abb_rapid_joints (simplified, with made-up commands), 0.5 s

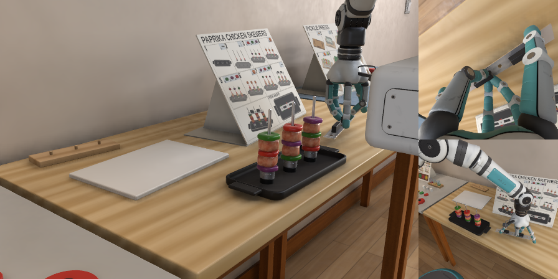R joints 50 57 74 0 48 -59, 474 -500 55, 0 0 -100, 99 14 0, 8, tips 0 -12 146, 94 -30 144, 6 10 146, -6 10 145, -96 -31 142. Torso joints 780. Base. Camera 17 628 334, 61 -74 -29, -77 -63 0
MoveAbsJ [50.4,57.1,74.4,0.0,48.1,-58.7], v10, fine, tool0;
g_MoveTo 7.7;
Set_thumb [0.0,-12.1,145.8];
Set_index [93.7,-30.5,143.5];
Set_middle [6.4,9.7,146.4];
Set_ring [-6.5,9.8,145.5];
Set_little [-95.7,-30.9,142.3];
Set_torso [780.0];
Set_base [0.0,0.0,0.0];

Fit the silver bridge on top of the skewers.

MoveAbsJ [50.5,56.1,74.4,0.1,49.3,-58.8], v30, fine, tool0;
g_MoveTo 0.0;
Set_thumb [0.0,10.2,130.6];
Set_index [89.7,-29.1,145.1];
Set_middle [-3.8,-10.1,132.3];
Set_ring [2.5,-7.2,133.5];
Set_little [-90.4,-29.4,144.8];
Set_base [-0.2,0.1,0.0];
